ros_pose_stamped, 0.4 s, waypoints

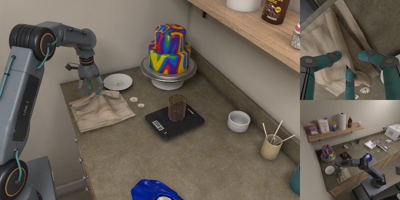R 424 441 76, 0 0 -100, 89 45 0, 35, tips 0 -26 146, 22 13 146, -22 13 146. Camera 253 -604 844, 32 71 -62, 92 -40 1
pose: {position: {x: 0.4237, y: 0.4406, z: 0.0759}, orientation: {x: -0.525, y: -0.851, z: 0.000, w: 0.000}}
gripper: {position: 0.0353}
thumb: {thumb_x: 0.0000, thumb_y: -0.0258, thumb_z: 0.1465}
index: {index_x: 0.0222, index_y: 0.0129, index_z: 0.1463}
middle: {middle_x: -0.0221, middle_y: 0.0127, middle_z: 0.1463}

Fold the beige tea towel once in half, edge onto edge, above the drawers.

pose: {position: {x: 0.4211, y: 0.4326, z: 0.0743}, orientation: {x: -0.369, y: -0.929, z: 0.000, w: 0.000}}
gripper: {position: 0.0351}
index: {index_x: 0.0221, index_y: 0.0128, index_z: 0.1463}
middle: {middle_x: -0.0218, middle_y: 0.0127, middle_z: 0.1462}
